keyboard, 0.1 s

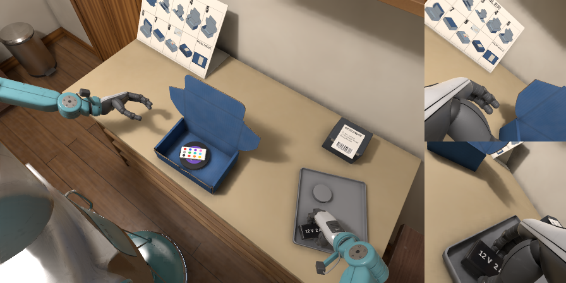R 321 810 140, 0 100 0, -8 0 100, 37, tips 15 20 124, 21 72 125, 4 73 125. L -231 704 514, 91 25 -35, -27 -30 -92, 62, tips 15 -8 124, 21 -85 125, 4 -85 126. Base. Camera 833, 1 87 49, 100 -1 0

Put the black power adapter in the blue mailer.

R> r2 s1 x15 middle 0 -2 0
